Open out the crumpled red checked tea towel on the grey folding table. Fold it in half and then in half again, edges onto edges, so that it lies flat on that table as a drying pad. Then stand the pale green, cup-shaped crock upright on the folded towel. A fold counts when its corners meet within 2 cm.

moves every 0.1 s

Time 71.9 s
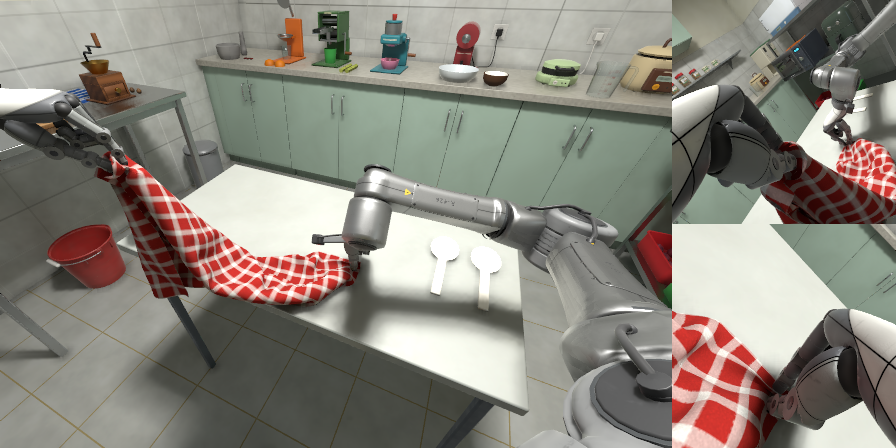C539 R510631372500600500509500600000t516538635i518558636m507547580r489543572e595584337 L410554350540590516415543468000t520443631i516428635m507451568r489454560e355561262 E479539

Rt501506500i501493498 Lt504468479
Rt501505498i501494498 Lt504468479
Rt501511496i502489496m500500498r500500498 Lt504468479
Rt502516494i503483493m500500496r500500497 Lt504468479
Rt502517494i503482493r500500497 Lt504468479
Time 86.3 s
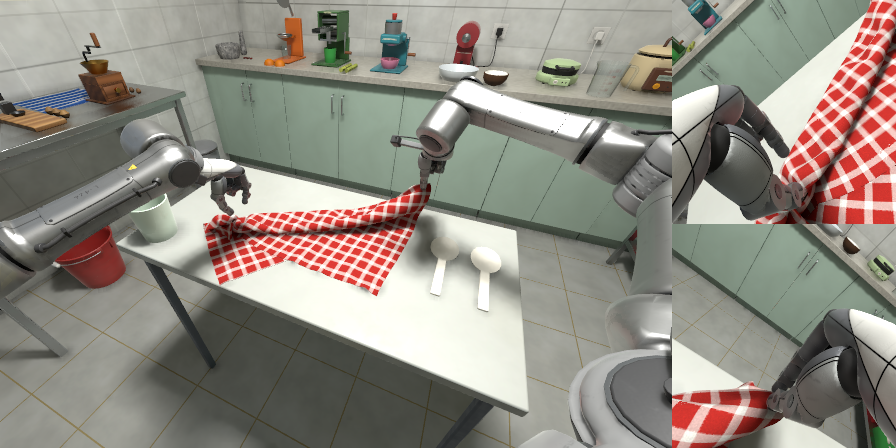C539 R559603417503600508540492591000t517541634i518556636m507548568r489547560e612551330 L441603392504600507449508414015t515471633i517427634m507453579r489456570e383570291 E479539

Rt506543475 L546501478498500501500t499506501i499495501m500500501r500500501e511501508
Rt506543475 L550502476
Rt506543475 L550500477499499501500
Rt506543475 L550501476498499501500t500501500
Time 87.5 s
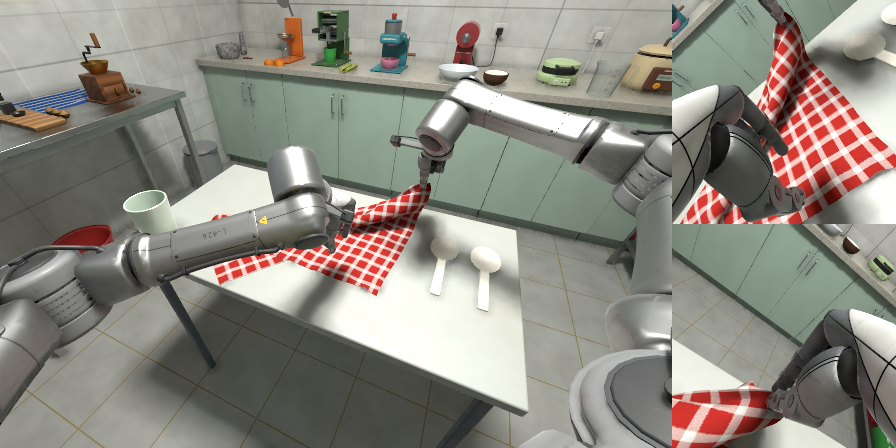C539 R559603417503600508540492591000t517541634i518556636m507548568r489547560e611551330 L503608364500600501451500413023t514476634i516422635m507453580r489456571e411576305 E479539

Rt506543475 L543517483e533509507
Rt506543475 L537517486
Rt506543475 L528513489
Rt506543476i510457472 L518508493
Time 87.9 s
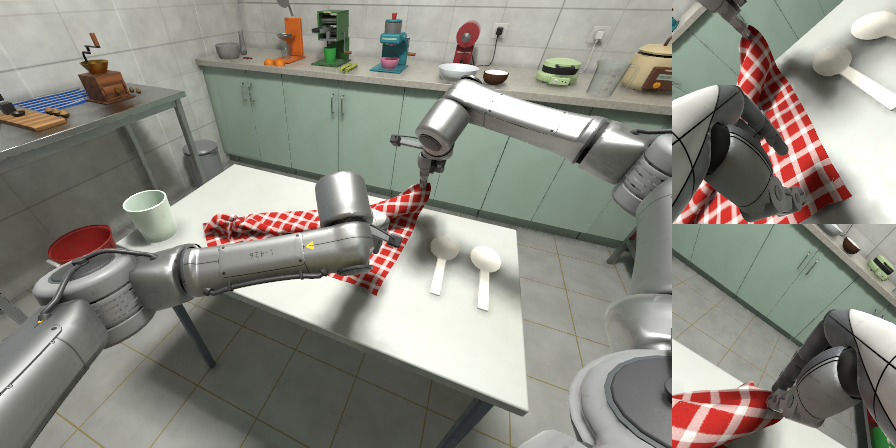C539 R558603417503600508540492591000t517541634i518556636m507548568r489547560e611550330 L518614359499600501451500413023t514476634i516422635m507453580r489456571e423579307 E479539

Rt506543476 L508503496
Rt506543475 L501500498
Rt506543475
Rt506543475
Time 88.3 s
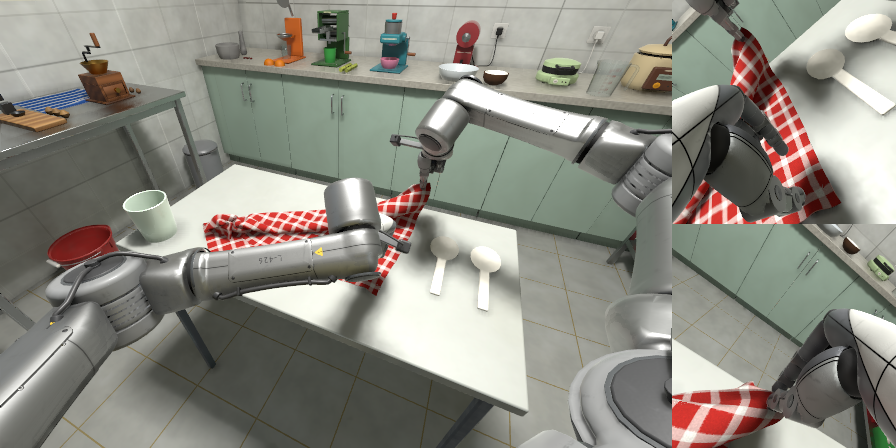C539 R558603417503600508540492591000t517541634i518556636m507548568r489547560e611550330 L521615358500600501451500413023t514476634i516422635m507453580r489456571e425580307 E479539

Rt506543475
Rt506543475 L500500499
Rt506543475 L500508499
Rt506543475 L501517498
Rt506543475 L501524498
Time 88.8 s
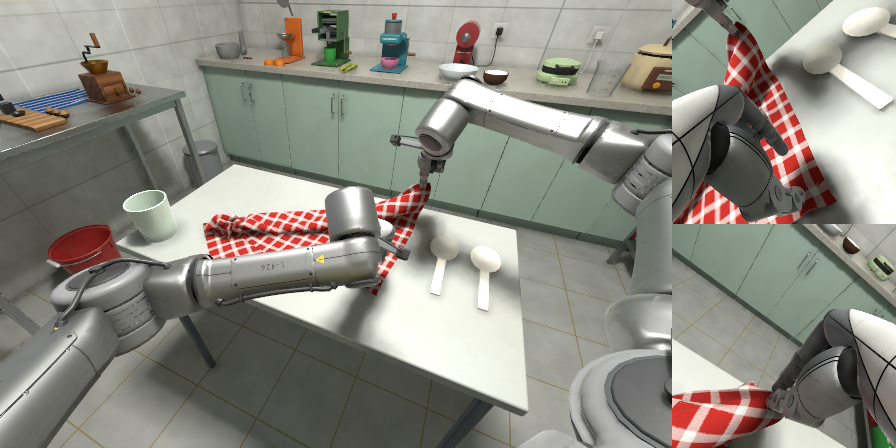C539 R558603417503600508540492591000t517541634i518556636m507548568r489547560e611550330 L521620358500600501451500413023t514476634i516422635m507453580r489456571e425583306 E479539

Rt506543475 L501526498
Rt506543475 L500523499
Rt506543475 L499519499
Rt506543475 L499513499
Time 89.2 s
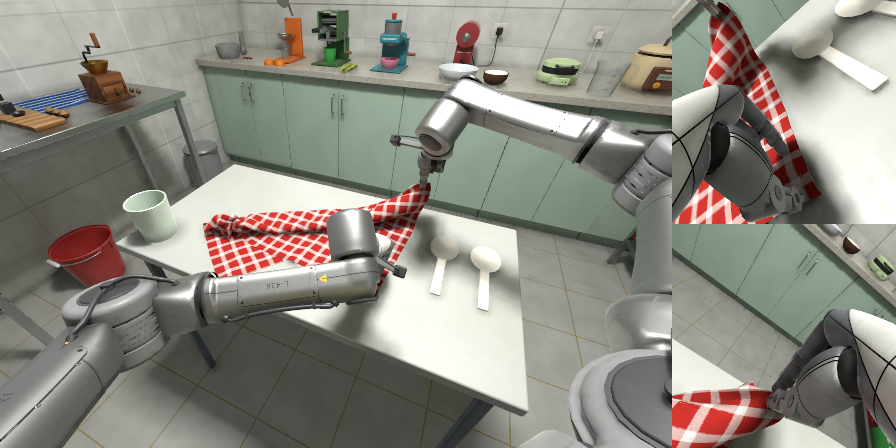C539 R558603417503600508540492591000t517541634i518556636m507548568r489547560e611550330 L521630358500600501451500413023t514476634i516422635m507453580r489456571e425589304 E479539

Rt506543475 L500509498
Rt506543475 L500504498
Rt506543475
Rt506543475
Rt506543475
Rt506543475
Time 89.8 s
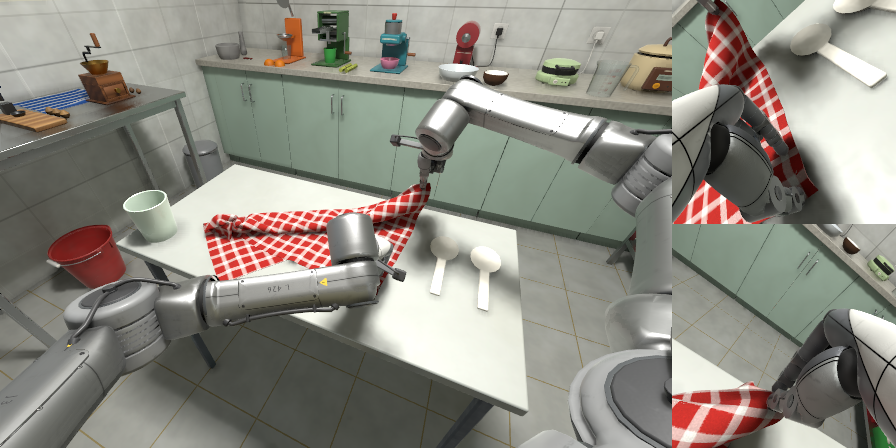C539 R558603417503600508540492591000t517541634i518556636m507548568r489547560e611551330 L521631358500600501451501413023t514476634i516422635m507453580r489456571e426590304 E479539

Rt506543475 Lt500496500i500503500
Rt506543475 Lt501495500i500504500
Rt506543475
Rt506543475 Lt501496500i500504500
Rt506543475 Lt501496500i500504500
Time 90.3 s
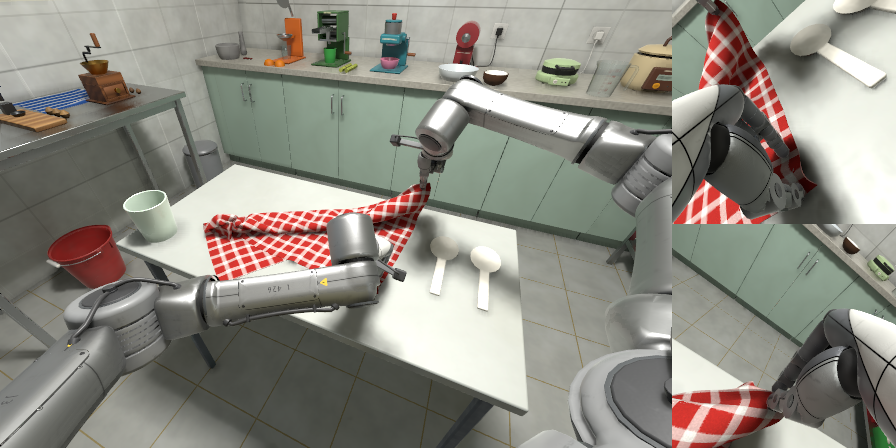C539 R558603417503600508540492591000t517541634i518556636m507548568r489547560e611551330 L521631358500600501451501413017t515472634i516425635m507453580r489456571e426590304 E479539

Rt506543475 Li500505500
Rt506543475 Lt500496500i500505500
Rt506543475 Lt500496500i500505500
Rt506543475 Lt501496500i501505500
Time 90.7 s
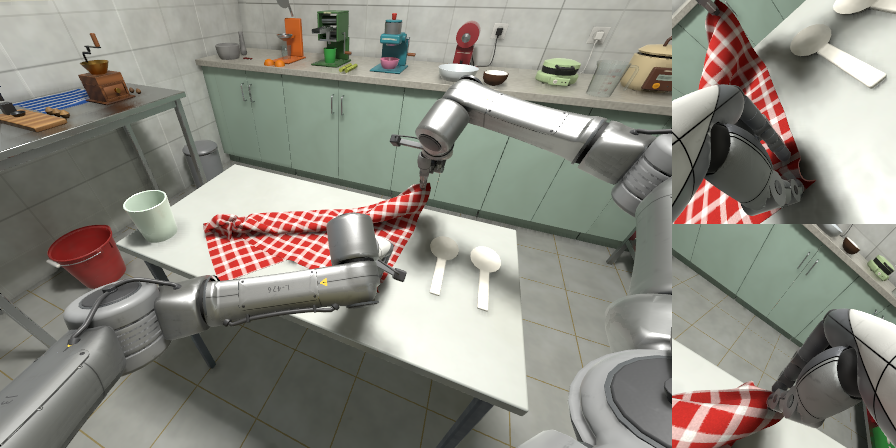C539 R558603417503600508540492591000t517541634i518556636m507548568r489547560e611551330 L521631358500600501451501413011t515469634i516430636m507453580r489456571e426590304 E479539

Rt506543475 Lt501496500i501505500
Rt506543475 Lt501496500i501505500
Rt506543475 L499503499499500500500i500505500
Rt506543475 Lt500496500i500505500
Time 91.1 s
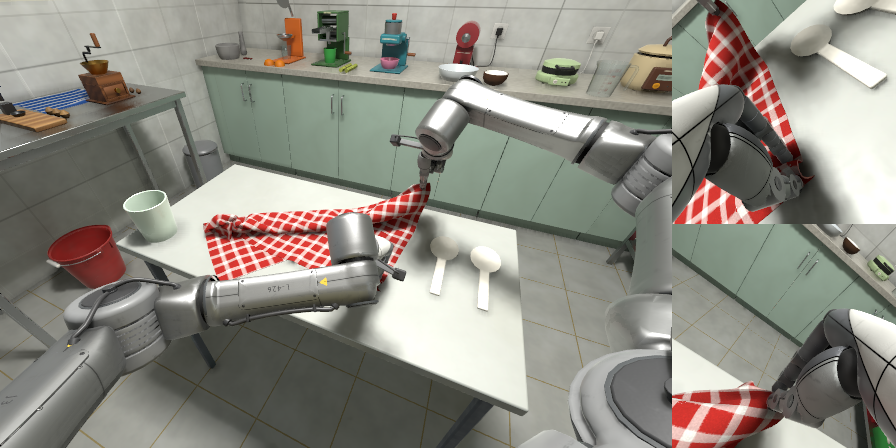C539 R558603417503600508540492591000t517541634i518556636m507548568r489547560e611551330 L521631358500600501451501413005t516465634i517434636m507453580r489456571e426590304 E479539

Rt506543475 Lt501496500i501506500
Rt506543475 Lt501496500i501506500
Rt506543475 Lt501496500i501506500
Rt506543475 Lt501496500i501506499
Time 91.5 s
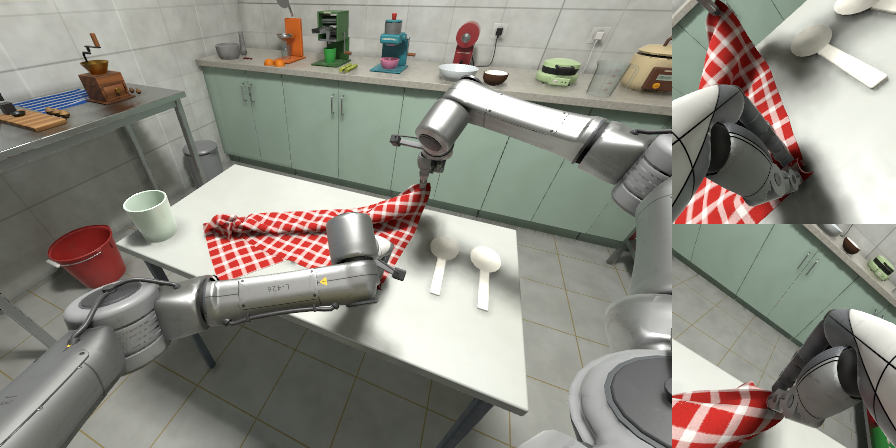C539 R558603417503600508540492591000t517541634i518556636m507548568r489547560e611551330 L521631358500600501451501413000t517460634i518441636m507453580r489456571e426590304 E479539

Rt506543475 Lt501496500i501506499
Rt506543475 Lt501495500i500502499
Rt506543475 Lt501494500
Rt506543475 L499503498t501493499
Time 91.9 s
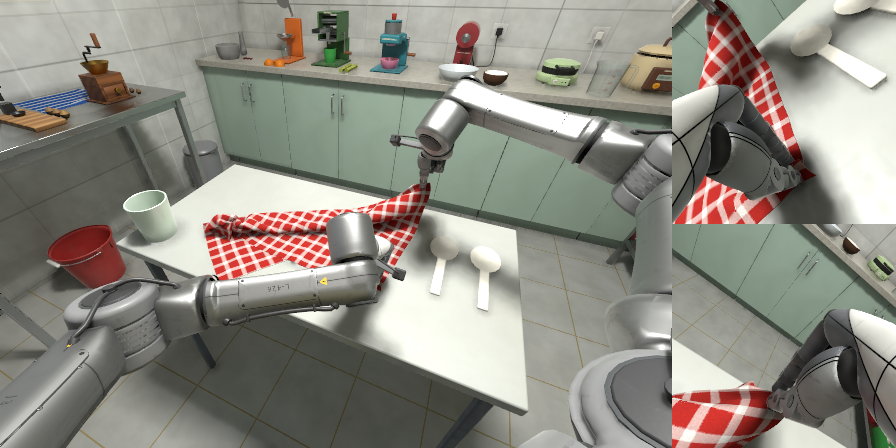C539 R558603417503600508540492591000t517541634i518556636m507548568r489547560e611551331 L521631358500600500451501413000t517458635i517441636m507453580r489456571e426590304 E479539

Rt506543475 Lt501495498i501505498
Rt506543475 Lt501490496i502512496m500500498r500500498
Rt506543475 Lt502485494i503517494m500500496r500500497
Rt506543475 Lt502484494i503518494r500500497
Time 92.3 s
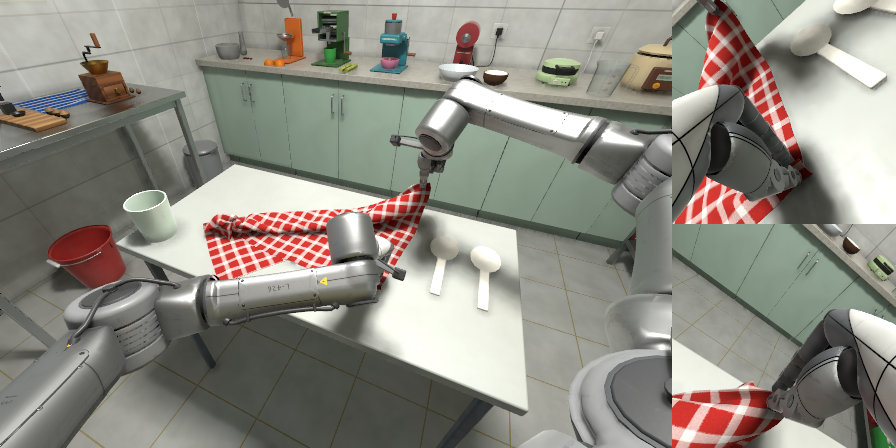C539 R558603417503600508540492591000t517541634i518556636m507548568r489547560e611551330 L521631358500600500451500413000t517458635i518442636m507453577r489456569e426590304 E479539

Rt506543475 Lt502483494i503517494m500500497r500500497
Rt506543475 L499500498t502483494m500500497r500500497
Rt506543475 L499497498t502483494m500500497r500500497
Rt506543475 L499490499t502483494m500500497r500500497e500492503
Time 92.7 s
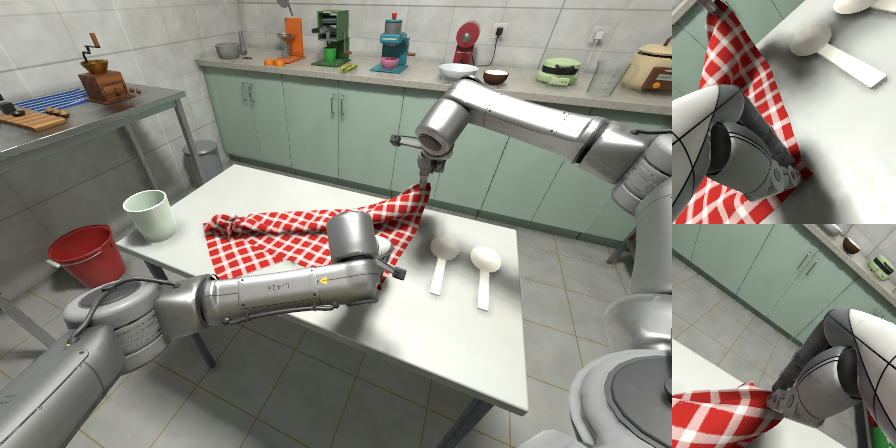C539 R558603417503600508540492591000t517541634i518556636m507548568r489547560e611550330 L521630358500600500451500413000t517459635i518443636m507453573r489456565e426589304 E479539

Rt506543475 L499481499t502483494m500500497r500499497e500487505
Rt506543475 L499474498t502483494m500500497r500499497e501484506
Rt506543475 L499468498t502483494m500500497r500499497e501483506
Rt506543475 L500465499t502483494m500499497r500499498e501479507
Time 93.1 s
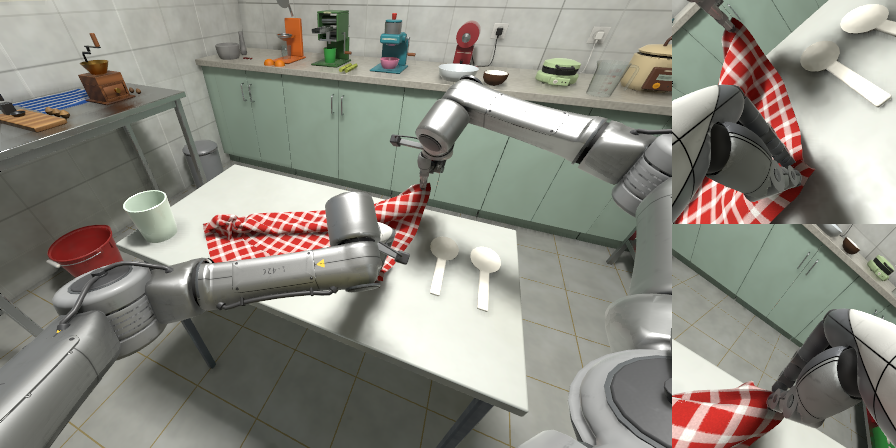C539 R558603417503600508540492591000t517541634i518556636m507548568r489547560e611550330 L521619358500600500451500413000t517459635i518443636m507453570r489455562e425584306 E479539

Rt506543475 L500463499t502483494r500499498
Rt506543475 L500468499t502483494r500498499
Rt506543475 L500475498t502483494m500499499
Rt506543475 L500485498t502483494
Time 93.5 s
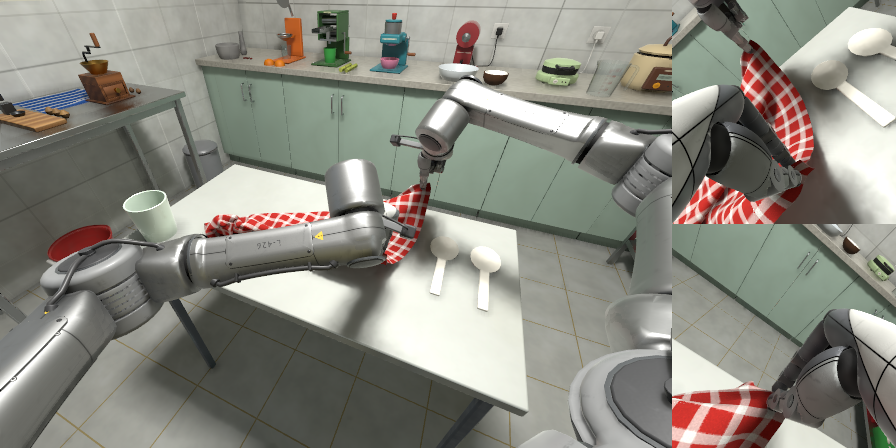C539 R558603417503600508540492591000t517541634i518556636m507548568r489547560e611550330 L521607357500600500451500413000t517459635i518443636m507452568r489453560e425576308 E479539

Rt506543475 L499493499t502483494
Rt506543475 Lt502483494
Rt506543475 Lt502483494
Rt506543475 Lt502483494
Rt506543475 Lt502483494
Rt506543475 Lt502483494
Rt506543475 Lt502483494
Rt506543475 Lt502483494
Rt506543475 Lt502483494
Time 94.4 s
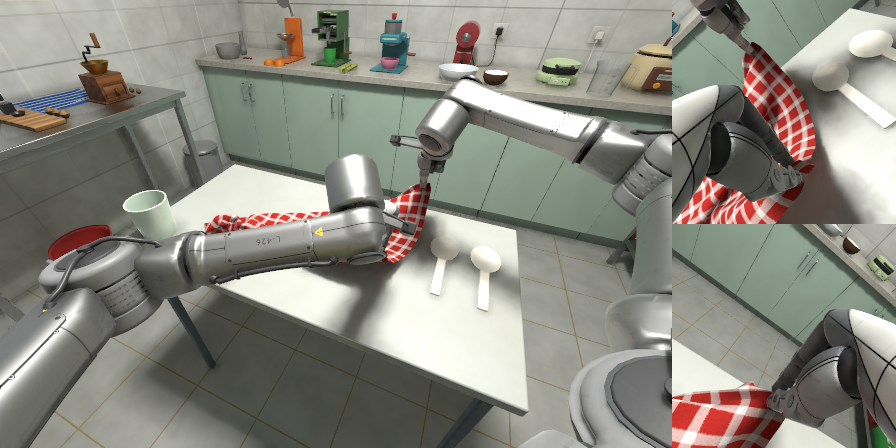C539 R558603417503600508540492591000t517541634i518556636m507548568r489547560e611550330 L521607358500600500451500413000t517459635i518443636m507451568r489453560e425575308 E479539

Rt506543475 Lt502483494
Rt506543475 Lt502483494
Rt506543475 Lt502483494
Rt506543475 Lt502483494
Rt506543475 Lt502483494
Rt506543475 Lt502483494
Rt506543475 Lt502483494
Rt506543475 Lt502483494
Rt506543475 Lt502482493i503517493
Rt506543475 Lt503470487i505528486m500500501r500501501e498490502
Rt506543475 Lt506457476i508541474e494475504
Rt506543475 Lt506456475i507543472e493465505
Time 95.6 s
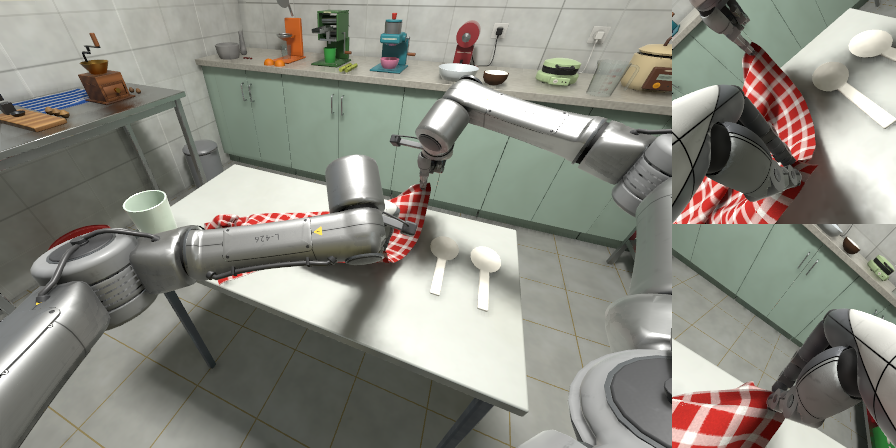C539 R558603417503600508540492591000t517541634i518556636m507548568r489547560e611550330 L521607358500600500451500413000t517458635i519443636m507451568r489454561e424570309 E479539

Rt506543475 Lt506456474e496461505
R499495498t506543475 L499495497t506456475m500500499r500499499e496464503
R499488498501501500500t506543475 L500486495501499499500t506456475e498469502
R498477497502500499500t506543475 L500475492502498499500t506457475e499477501
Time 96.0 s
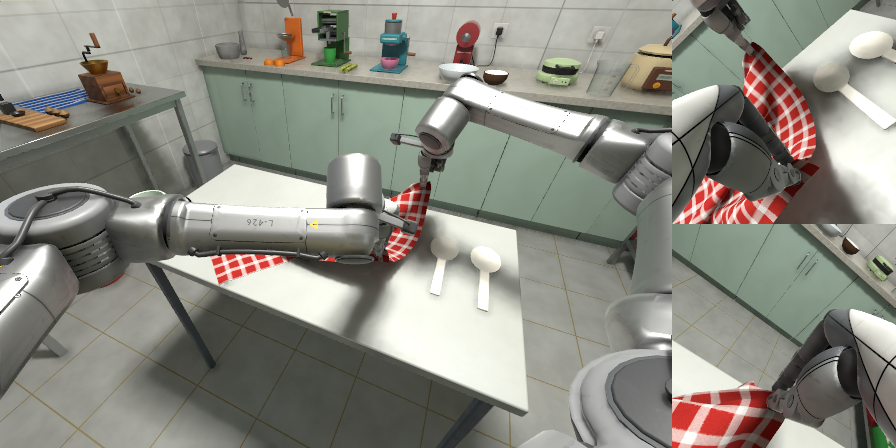C539 R558601417503600508541491591000t517541634i518556636m507548568r489547560e611550330 L521604357500600501452501412000t517457634i518443636m507451568r489453560e422555310 E479539

R497466497502500499500t506543475 L502464488503498498500t506457475e498480500
R496457496502500499500t506543475 L502454486503498498500t506457475e497475499
R496454496502500499500t506543475 L502451484503498498500t506457475
R496451496503500499500t506543475 L502447483504498498500t506457475
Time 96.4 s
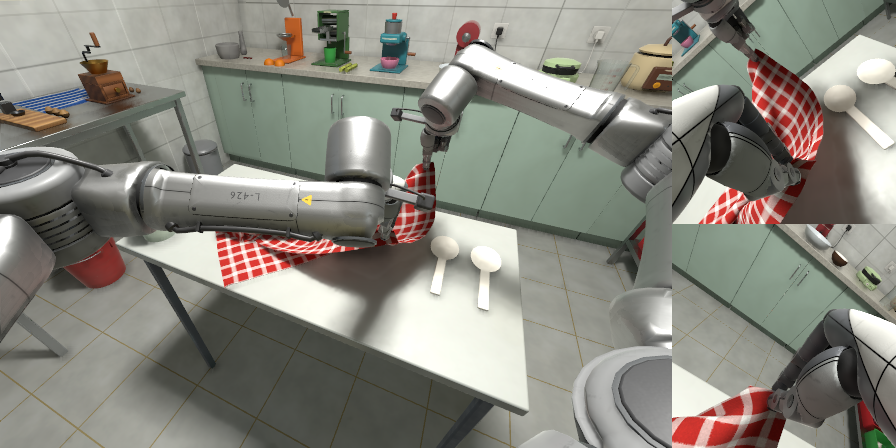C539 R557585416505599511540488591000t517541634i518556636m507548568r489547560e611544330 L522587352503600505454506411000t517457634i518443636m507451568r489453560e421544310 E479539

R496450496503500499500t506543475 L502446483504497498500t506457475
R497450496502500498500t506543475 L503447483504497499500t506457475
R498450496502500498500t506543475 L503447484503498499500t506457475
R500450495503500498500t506543475 L504447485503498499500t506457475e504465494
